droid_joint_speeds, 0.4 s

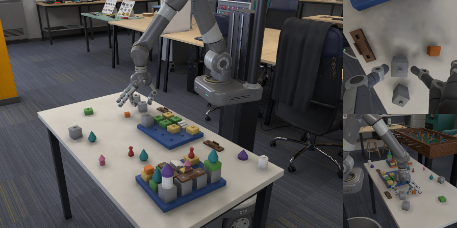R joints 3 17 -10 127 -6 42 -26, 462 -89 53, 0 0 -100, 100 -2 0, 57, tips 0 -41 176, 30 125 157, 0 39 178, -30 124 157. Torso joints 630. Base. Camera 854 1399 684, -32 -85 -42, -94 35 0

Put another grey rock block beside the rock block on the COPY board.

[0.00, 0.00, 0.00, 0.00, 0.00, -0.01, 0.00, 0.69, 0.000, 0.013, 0.000, 0.000, 0.000, 0.000, 0.000, -0.010, 0.000, 0.000, 0.000, 0.000, 0.000, 0.000, 0.000, 0.000]
